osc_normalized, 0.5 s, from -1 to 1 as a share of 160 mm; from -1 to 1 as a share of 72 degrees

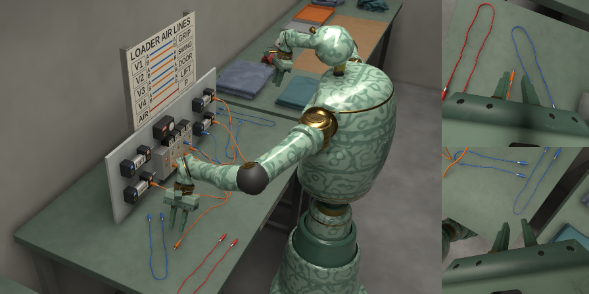R 400 -336 225, 15 15 -98, 71 -71 0, 26. L 399 559 87, -2 45 -89, 100 6 0, 26. Base. Camera -254 1557 1234, 36 -74 -57, -89 -45 1

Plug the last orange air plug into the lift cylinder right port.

[0.000, 0.000, 0.000, 0.000, 0.000, 0.000, 0.53, -0.009, -0.005, -0.083, 0.001, 0.002, 0.001, 0.52, 0.000, 0.000, 0.000]
